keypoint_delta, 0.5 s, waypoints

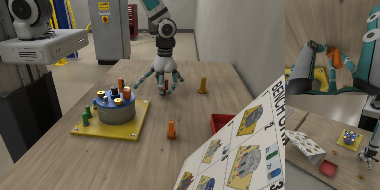R 75 367 756, -4 100 -3, 34 -1 -94, 38, tips 0 -28 146, 112 -37 129, 16 22 147, -16 22 146, -112 -37 129. Base. Camera 392, -2 46 89, 100 4 0

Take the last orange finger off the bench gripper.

R484361481511499504495499500t500499500i500500500m500500500r500500500l500500500
